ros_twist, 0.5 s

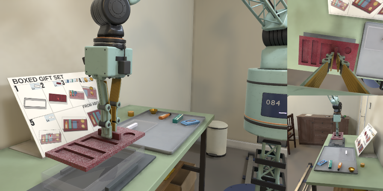R 844 -448 120, 1 -4 -100, -100 -1 -1, 11. Base. Camera 1323 -53 328, -85 -49 -17, -50 87 -1

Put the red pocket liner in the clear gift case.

twist: {linear: {x: 0.018, y: -0.003, z: -0.024}, angular: {x: 0.00, y: 0.00, z: 0.00}}
gripper: {position: 0.000}
cmd_vel: {linear: {x: 0.000, y: 0.000}, angular: {z: 0.000}}
